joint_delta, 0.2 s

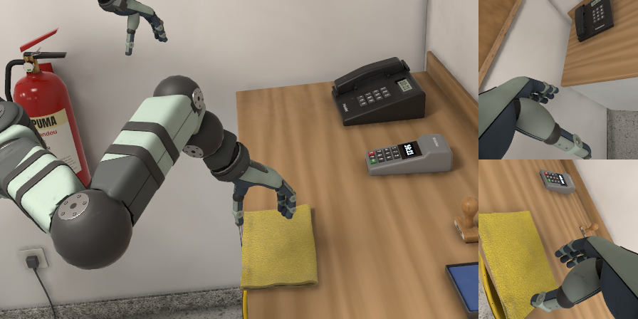R joints 104 104 95 128 83 16 -45, 349 -468 112, -5 2 -100, 91 -41 -6, 65, tips 13 1 104, 18 78 105, 4 78 105, -11 79 102. L joints 145 5 54 93 55 -16 -3, 535 24 267, 0 0 -100, -100 0 0, 81, tips 13 10 103, 18 -89 104, 3 -89 105, -11 -90 102. Torso joints 728. Camera -231 -1049 686, 59 63 -49, 68 -72 -10

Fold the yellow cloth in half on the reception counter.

R425483583499503482516501t500499500i500500500m500501500r500500500 L499501503501503502500500
